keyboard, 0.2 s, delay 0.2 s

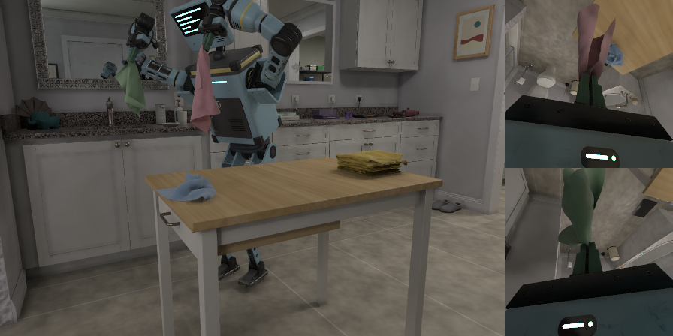R -565 -216 1657, -28 88 -38, 81 0 -58, 3. L -178 -218 1372, -27 88 -38, 81 0 -58, 3. Base. Camera 1017, 0 18 98, 100 1 0

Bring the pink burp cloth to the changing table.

B 4 1 0.9
